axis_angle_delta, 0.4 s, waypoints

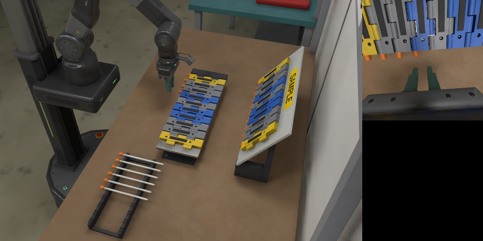R 475 -45 97, 1 0 -100, 0 -100 0, 19. Base. Camera 862 -1085 1009, -22 67 -70, 95 30 -1

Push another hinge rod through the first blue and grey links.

position: -3.4 -15.4 0.1; rotation: -0.46 0.87 -0.19 0.1
base: 0.0 0.0 0.0
